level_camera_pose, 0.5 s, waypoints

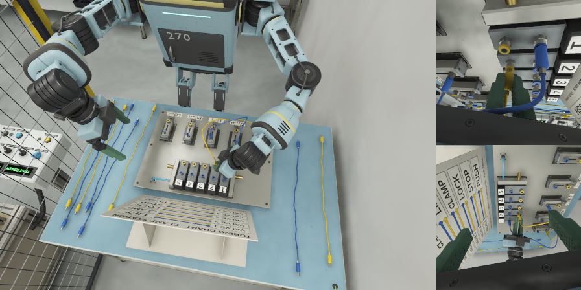R -258 572 365, 37 93 4, -9 -1 100, 110. L 9 820 403, -47 84 27, -50 -1 -87, 11. Base. Camera 911, 1 86 51, 100 -1 0
R435643341537593504491499600110 L502705351453584527450499413011 B500500500

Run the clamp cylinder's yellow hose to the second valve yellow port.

L502709351453584526450499413000
